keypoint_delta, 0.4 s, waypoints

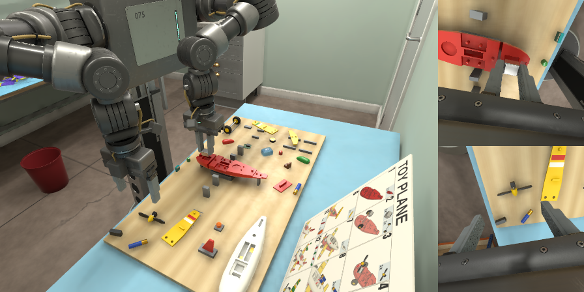R -211 445 475, 0 100 0, 90 0 -43, 91. L -61 478 685, 0 100 0, -87 0 49, 24. Camera 1364, -3 56 82, 100 4 0

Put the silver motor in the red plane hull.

R500500500 L501508500507500497493500505
